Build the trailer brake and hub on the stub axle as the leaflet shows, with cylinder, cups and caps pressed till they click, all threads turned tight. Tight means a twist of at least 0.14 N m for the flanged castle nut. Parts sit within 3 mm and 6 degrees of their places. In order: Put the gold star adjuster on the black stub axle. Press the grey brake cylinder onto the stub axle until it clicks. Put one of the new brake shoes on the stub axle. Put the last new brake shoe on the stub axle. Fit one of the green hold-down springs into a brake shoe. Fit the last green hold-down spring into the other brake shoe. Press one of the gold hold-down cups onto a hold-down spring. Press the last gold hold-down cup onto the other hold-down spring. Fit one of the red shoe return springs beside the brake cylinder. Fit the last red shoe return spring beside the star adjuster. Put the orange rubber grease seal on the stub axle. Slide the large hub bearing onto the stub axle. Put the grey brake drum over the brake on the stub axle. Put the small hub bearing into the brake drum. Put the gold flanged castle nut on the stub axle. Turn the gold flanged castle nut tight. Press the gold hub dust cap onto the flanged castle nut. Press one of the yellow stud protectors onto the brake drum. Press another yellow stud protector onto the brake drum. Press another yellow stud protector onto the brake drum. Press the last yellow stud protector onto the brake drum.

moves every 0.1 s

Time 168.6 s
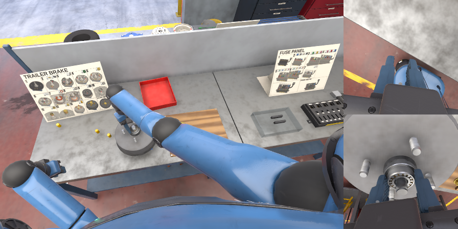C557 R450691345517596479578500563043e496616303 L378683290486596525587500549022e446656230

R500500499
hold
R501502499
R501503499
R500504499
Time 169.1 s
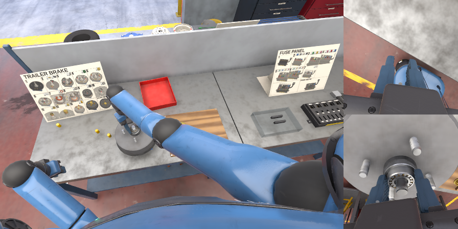C557 R450691345517596480577500563043e496617303 L378683290486596525587500549022e446656230

R500504500
hold
hold
hold
R500499500
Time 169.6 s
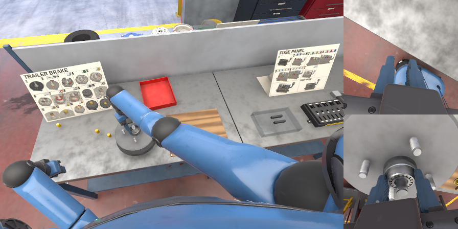C557 R450691345517596480577500563043e495616303 L378683290486596525587500549022e446656230

R500494500
R500489500
R500488500
R500492500500500500500
hold
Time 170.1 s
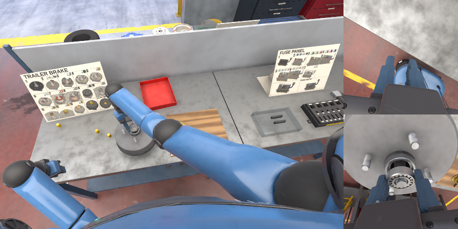C557 R450687345517596479577500563043e496618302 L378683290486596525587500549022e446656230

hold
hold
hold
R500500500498500499500
R500499499496500497500
